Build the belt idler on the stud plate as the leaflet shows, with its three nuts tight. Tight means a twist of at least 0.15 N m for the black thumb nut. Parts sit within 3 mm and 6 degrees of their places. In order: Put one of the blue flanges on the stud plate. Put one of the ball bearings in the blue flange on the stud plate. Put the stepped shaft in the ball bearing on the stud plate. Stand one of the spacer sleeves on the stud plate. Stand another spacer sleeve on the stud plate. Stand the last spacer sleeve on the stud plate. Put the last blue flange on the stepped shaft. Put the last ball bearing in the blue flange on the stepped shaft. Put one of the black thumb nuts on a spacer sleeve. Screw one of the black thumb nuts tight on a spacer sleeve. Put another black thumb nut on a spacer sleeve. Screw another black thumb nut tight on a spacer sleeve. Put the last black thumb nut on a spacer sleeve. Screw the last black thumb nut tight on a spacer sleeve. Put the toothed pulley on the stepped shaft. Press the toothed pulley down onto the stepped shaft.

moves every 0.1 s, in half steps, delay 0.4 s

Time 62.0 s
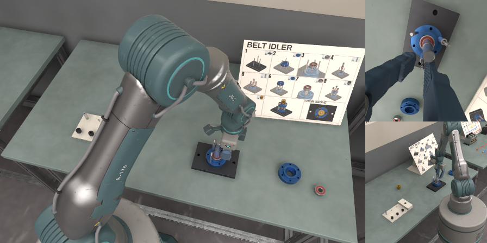C556 R532713362500600501527499596021e488572323

R375498545498468499500
R372506546499470502500
R372510546499470502500
R373514544501470503500
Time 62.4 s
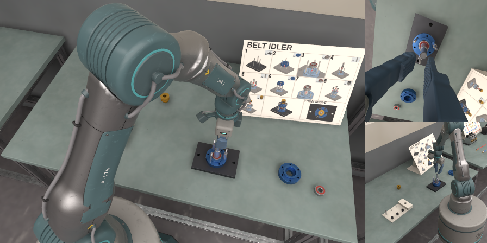C556 R524698365500600501520499598021e477564318

R374514547502468501500
R375514545502470501500
R372514546501470503500
R372516546501470503500
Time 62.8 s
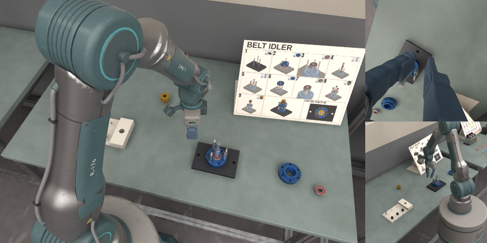C556 R499699374500600500499500600021e466561322

R374516547501468503500
R374516547501468503500
R374514547501470503500
R375514545501470503500
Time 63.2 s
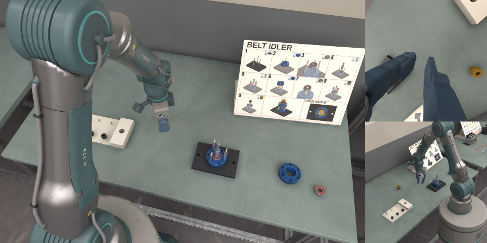C556 R473702383501600500478500597021e455562329

R375514545501470503500
R376516548501468503500
R376518548501468503500
R376518548499470502500
